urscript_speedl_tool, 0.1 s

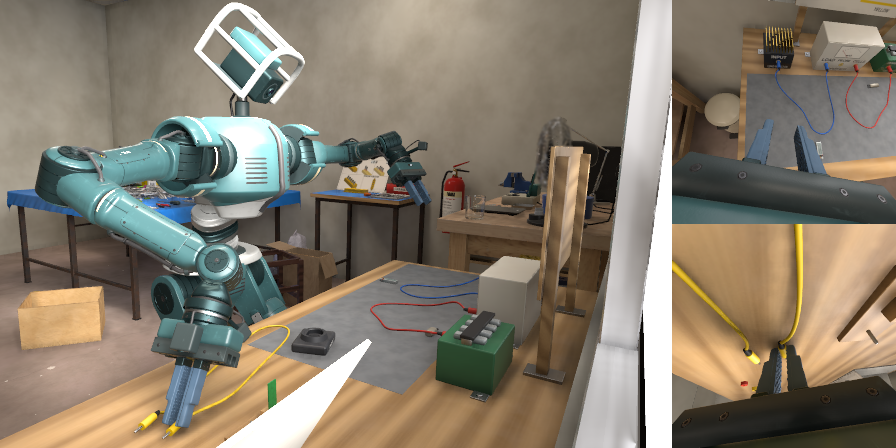R -201 358 569, -15 82 -56, 96 0 -27, 9. L 251 159 1351, 44 77 -47, -73 0 -68, 30. Base. Camera 375, 0 17 99, 100 -2 0

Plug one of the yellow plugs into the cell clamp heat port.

speedl(in_tool([-0.042, -0.003, -0.068, -0.02, -0.04, -0.04]), a=5) # right
rq_move(255) # right
speedl(in_tool([0.000, 0.000, 0.000, 0.00, 0.00, 0.00]), a=5) # left
rq_move(186) # left
set_base([0.000, 0.000, 0.00])
